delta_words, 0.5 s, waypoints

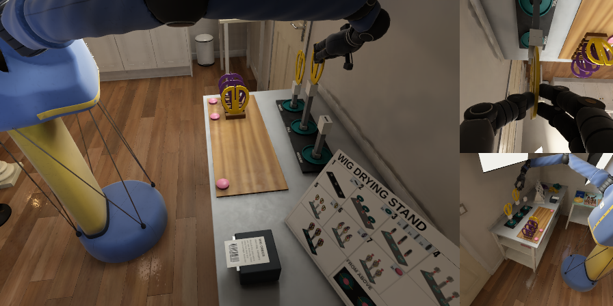R 331 371 913, -12 61 78, -99 -3 -13, 0, tips 0 -12 176, 15 10 177, -15 9 178. Base. Camera 1556, -2 68 74, 100 2 0

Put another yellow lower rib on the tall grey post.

R right 0 tipaway 0 open 11t500493500i500507500m500508500 B500500500
